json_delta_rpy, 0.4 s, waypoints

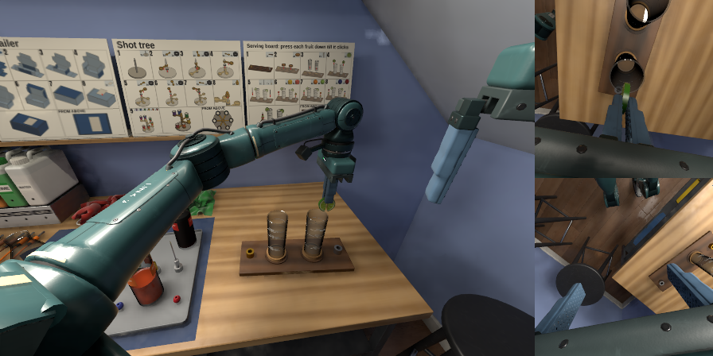R 338 -101 406, 0 0 -100, 0 100 0, 110. L 564 83 222, 0 0 -100, 87 50 0, 6. Base. Head 26 29. Camera 112 39 511, 79 38 -48, 43 -90 0

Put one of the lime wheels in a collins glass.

{"right": {"position": {"x": -0.3, "y": 0.4, "z": 0.0}}, "left": {"position": {"x": 5.8, "y": -6.0, "z": -13.2}, "rotation": {"roll": -0.4, "pitch": -0.1, "yaw": -1.5}, "grip": 0.00}}
